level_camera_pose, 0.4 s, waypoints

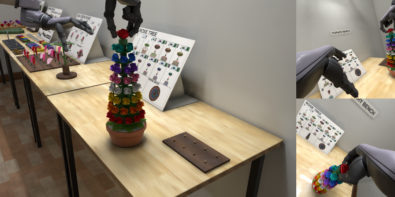R -69 124 764, -1 100 0, 83 1 56, 29, tips 16 21 125, 22 65 125, 5 66 125, -12 42 59, -28 39 53. L -283 210 1095, 58 75 -32, -81 56 -17, 96, tips 15 12 123, 26 -105 124, 5 -106 125, -16 -106 122, -40 -102 103. Base. Camera 468, 0 39 92, 100 0 0
R483531441499600500583501556029t500500500i500500500m500500500r500500500l500500500 L429552524558575468419556483096t500500500i500500500m500500500r500500500l500500500 B500500500

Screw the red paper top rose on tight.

R483531441499600499598501517014t500508498i500497499m500494498r500499500l500499500
